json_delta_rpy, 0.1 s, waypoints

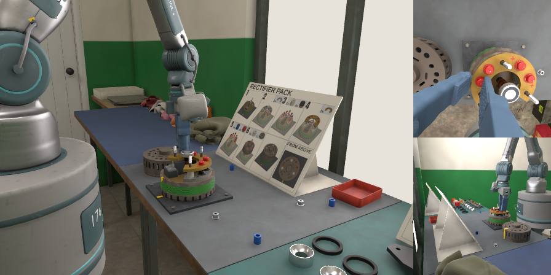R 359 258 117, 2 -10 -99, 13 -99 10, 20. Camera 328 -631 399, 10 96 -27, 99 -11 0

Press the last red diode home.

{"arm": {"position": {"x": 0.3, "y": 2.1, "z": -2.0}, "rotation": {"roll": -0.2, "pitch": 0.0, "yaw": 0.0}}}
